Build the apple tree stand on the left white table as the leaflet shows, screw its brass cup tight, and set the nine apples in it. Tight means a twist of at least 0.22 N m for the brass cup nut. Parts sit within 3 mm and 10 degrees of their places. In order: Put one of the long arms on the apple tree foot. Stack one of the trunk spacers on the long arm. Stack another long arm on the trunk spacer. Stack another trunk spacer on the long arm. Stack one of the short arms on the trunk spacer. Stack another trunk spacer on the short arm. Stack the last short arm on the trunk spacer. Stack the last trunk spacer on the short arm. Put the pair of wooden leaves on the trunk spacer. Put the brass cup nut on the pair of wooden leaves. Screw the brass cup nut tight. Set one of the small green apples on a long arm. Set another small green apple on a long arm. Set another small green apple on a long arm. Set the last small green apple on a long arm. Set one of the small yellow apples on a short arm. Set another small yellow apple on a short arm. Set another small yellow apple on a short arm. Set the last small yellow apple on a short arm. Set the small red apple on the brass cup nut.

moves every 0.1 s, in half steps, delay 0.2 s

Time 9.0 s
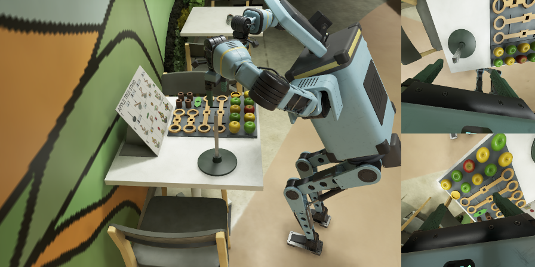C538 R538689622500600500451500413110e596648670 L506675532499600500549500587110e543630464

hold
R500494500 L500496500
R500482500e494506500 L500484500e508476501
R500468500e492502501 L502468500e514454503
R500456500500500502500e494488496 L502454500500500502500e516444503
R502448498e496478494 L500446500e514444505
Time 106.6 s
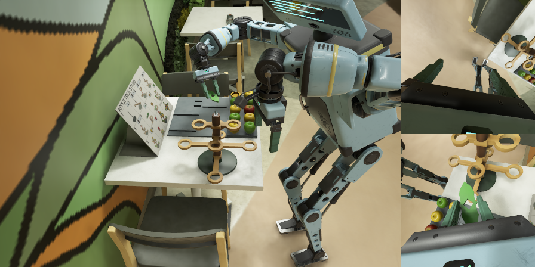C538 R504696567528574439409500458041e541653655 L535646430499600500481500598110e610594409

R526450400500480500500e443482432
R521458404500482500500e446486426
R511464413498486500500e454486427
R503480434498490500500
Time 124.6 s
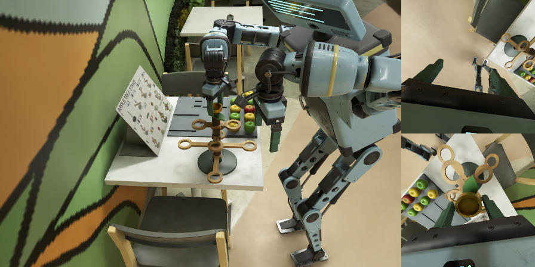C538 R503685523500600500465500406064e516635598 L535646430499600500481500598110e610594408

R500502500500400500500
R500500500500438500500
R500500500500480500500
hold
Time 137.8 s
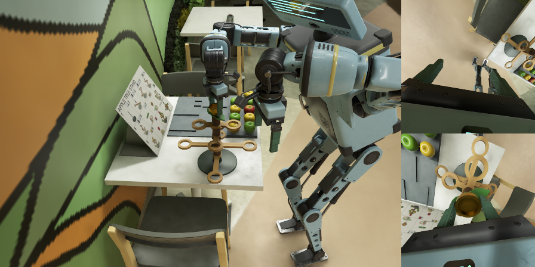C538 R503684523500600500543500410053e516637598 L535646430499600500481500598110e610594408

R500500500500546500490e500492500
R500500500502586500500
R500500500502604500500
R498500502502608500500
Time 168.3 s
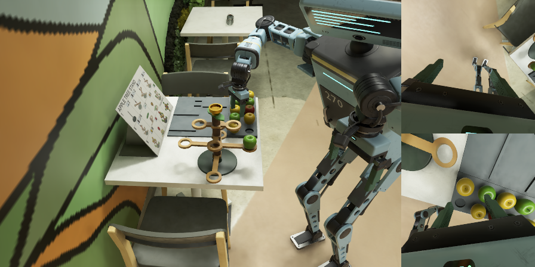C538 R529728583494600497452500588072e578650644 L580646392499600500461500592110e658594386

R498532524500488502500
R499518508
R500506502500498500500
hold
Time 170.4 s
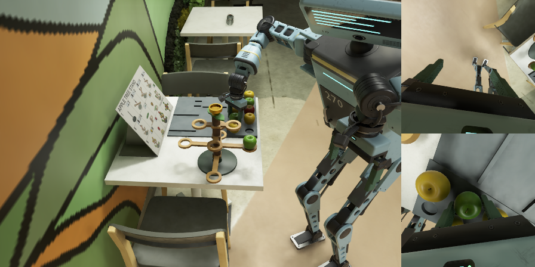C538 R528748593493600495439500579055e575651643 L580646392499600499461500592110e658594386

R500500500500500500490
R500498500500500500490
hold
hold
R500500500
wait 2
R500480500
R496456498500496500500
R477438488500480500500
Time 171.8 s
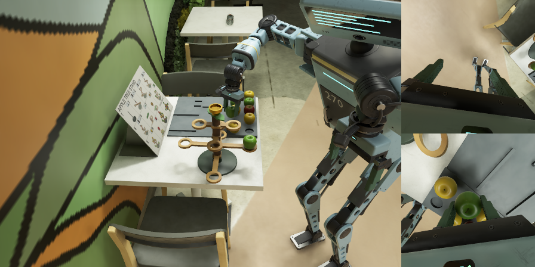C538 R522734589494600493424500565054e576650643 L580646392499600499461500592110e658594386

R413474433500434500500
R414476430500434500500e414494430
R414478428500434500500e416490420
R414478428500434502500
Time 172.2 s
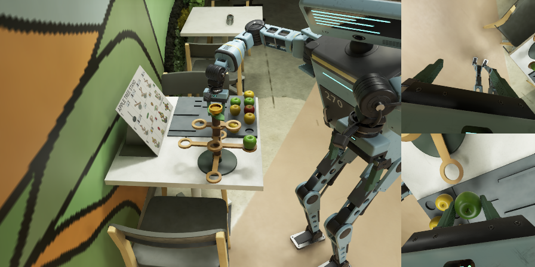C538 R500727572499600492401500513054e553650628 L580646392499600499461500592110e657594386

R414480428500434502500
R414480428500434500500
R416478428500434500500
R423480436500438502500
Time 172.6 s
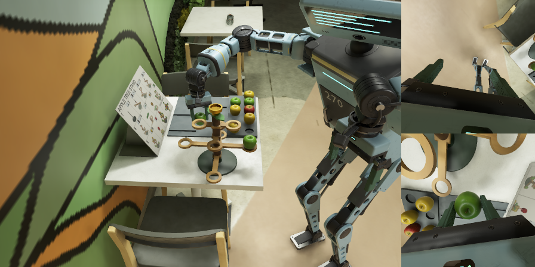C538 R483722558503600492405500469054e540649614 L580646392499600499461500592110e657594386

R427482441500444502500
R438486449500450502500
R452492454500458502500
R459494459500462502500
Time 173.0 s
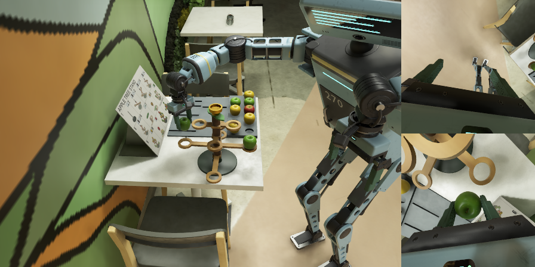C538 R465718543507600494432500427054e528651583 L580646392499600499461500592110e658594386

R475498464500466500500
R496504470502476500500
R507508481502486502500
hold
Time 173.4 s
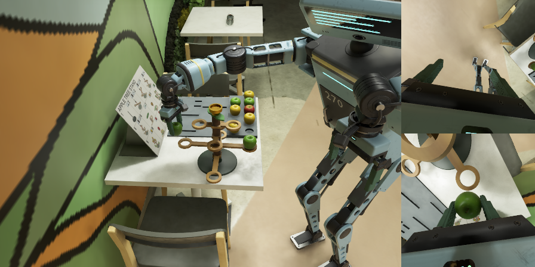C538 R460717534508600496452500412054e526653566 L580646392499600499461500592110e657594386

hold
hold
hold
R517502489
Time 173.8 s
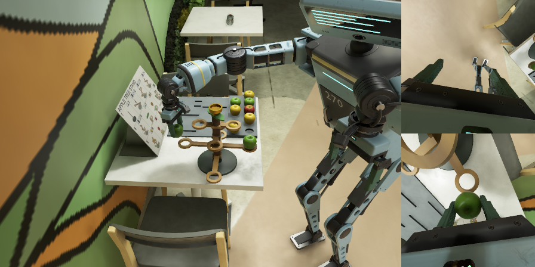C538 R460718533507600496454500411054e526653567 L580646392499600499461500592110e658594386

R535506479
R538516477
R534528477498500498500
R521532486
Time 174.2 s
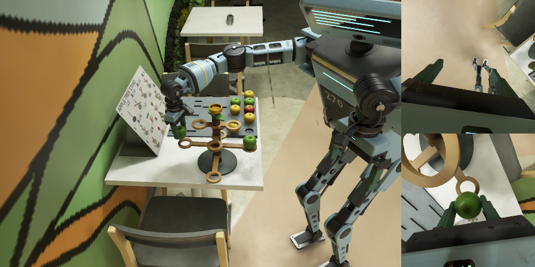C538 R466720530507600497454500411054e526653572 L580646392499600499461500592110e658594386

R506526496
R500514500
hold
hold
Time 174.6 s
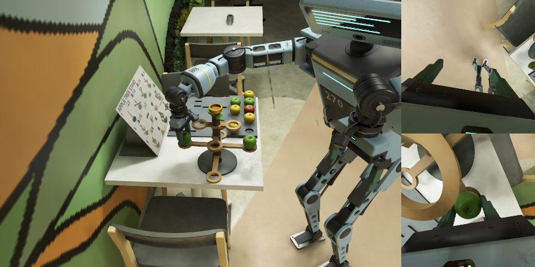C538 R469725528508600496454500411054e527656573 L580646392499600499461500592110e658594386

R500500500502500500513
hold
hold
hold
hold
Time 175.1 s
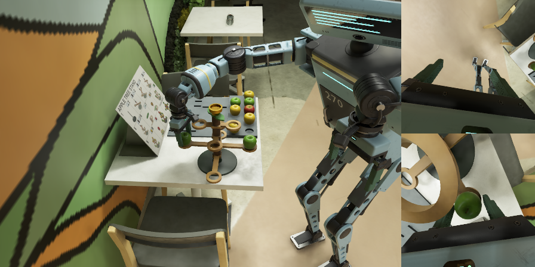C538 R469725528508600497454501411067e527656572 L580646392499600499461500592110e658594386

hold
R498480500
R498458506500500500505
R510440525498504500500
R524436548498508498500
R540452575498510496500
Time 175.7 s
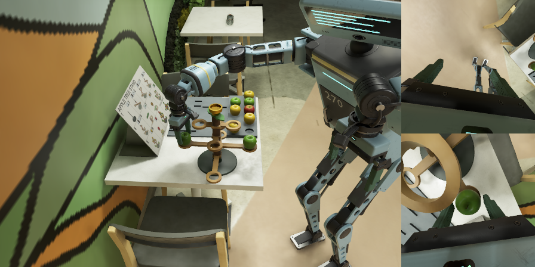C538 R469719529508600496454500411072e527652577 L580646392499600499461500592110e658594386

R555476590498512494500
R562496598498512494500
R564508599498512494500
R564518599498512494500
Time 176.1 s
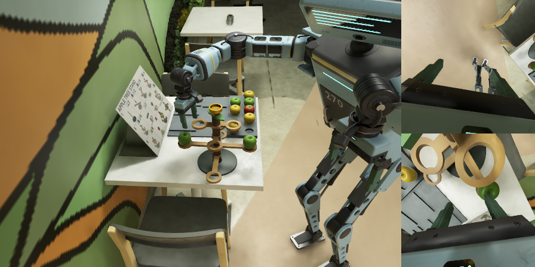C538 R479710546509599494447500416072e533648601 L580646392499600500461500592110e658594386

R564524597498510494500
R564526597498510494500
R562526596498512494500
R562528596498512494500
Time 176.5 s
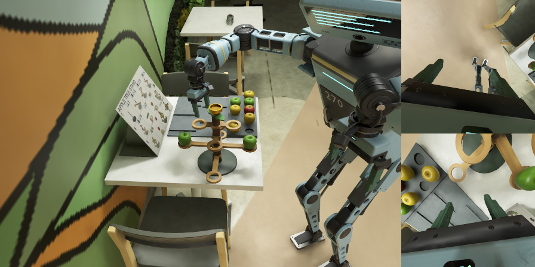C538 R493715568512599491440500420072e547649623 L580646392499600500461500592110e658594386

R561528594496510496500
R564526595496510496500
R564524595498512496500
R562524596498512496500
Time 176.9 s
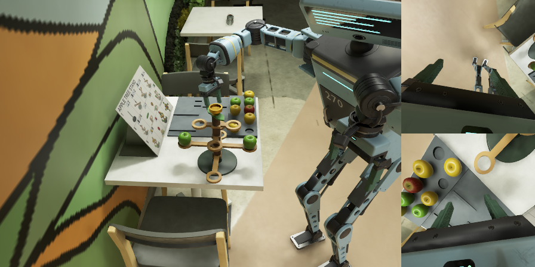C538 R507721589514598487433500426072e564650637 L580646392499600500461500592110e658594386

R562524596498510496500
R564522595496510496500e577494532
R561522594496512496500e574498526
R555524586498512496500e564500519
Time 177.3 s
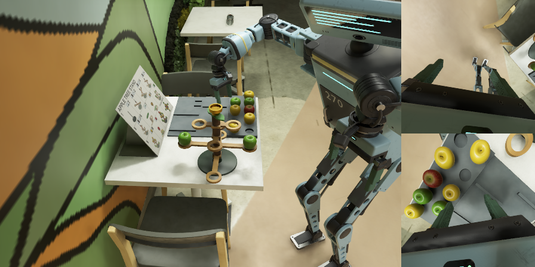C538 R521726610515598484427500432072e582647646 L580646392499600500461500592110e658594386

R548528573498510496500e543494511
R532532550e520494504
R516530525500504498500e506502502
R505518510500502500500e500502500
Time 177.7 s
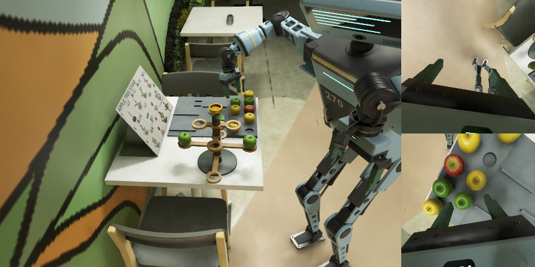C538 R532732628516597480421500438072e592647649 L580646392499600499461500592110e657594386

hold
hold
hold
hold
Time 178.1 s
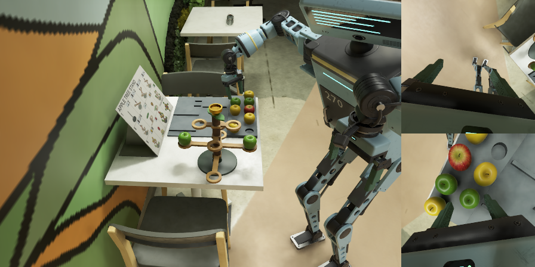C538 R533735629516597479421500439072e592647649 L580646392499600499461500592110e657594386

R500516496
R500534494
R500542496
R500540500
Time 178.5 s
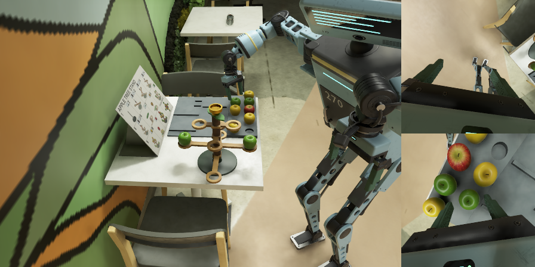C538 R533739629516597480421500439072e590647648 L580646392499600499461500592110e658594386

R500536500
R500530500
R500518500
hold
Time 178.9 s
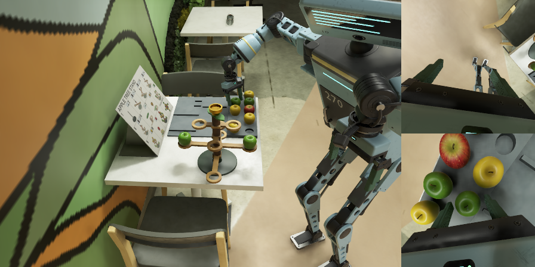C538 R533746629516597480421500439072e587648647 L580646392499600499461500592110e657594386

hold
R500500500500500500460
R500500500500500500460
R500500500500500500460
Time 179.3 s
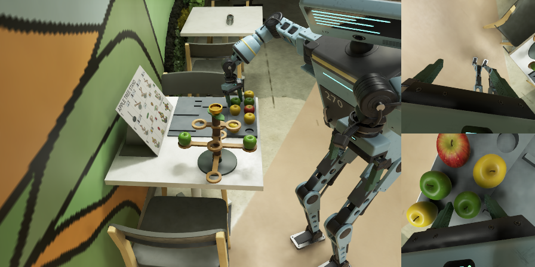C538 R533748629516597480421500439071e585648647 L580646392499600499461500592110e658594386

R500500500500500500490
R500500500500500500490
R500500500500500500490
R500500500500500500490
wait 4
R500480500
R498458496
R489436485
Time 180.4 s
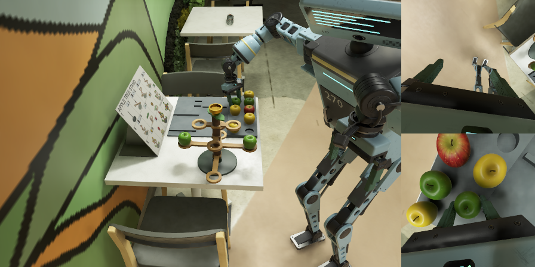C538 R533747629516597480421500439054e586648647 L580646392499600499461500592110e658594386

R480424469500502500500e516500505
R467432442500504500500
R461450417500504500500
R462472401500504498500
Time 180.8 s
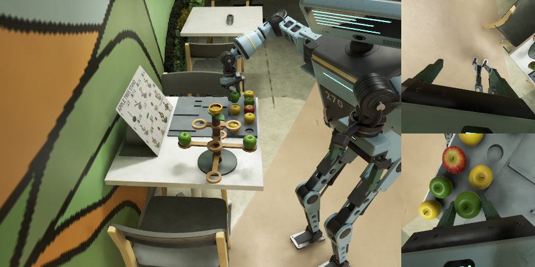C538 R530733624515597480420500440054e589647648 L580646392499600499461500592110e658594386

R468488392500504500500
R473498390500504500500
R477504389498504500500
R479506389498504500500
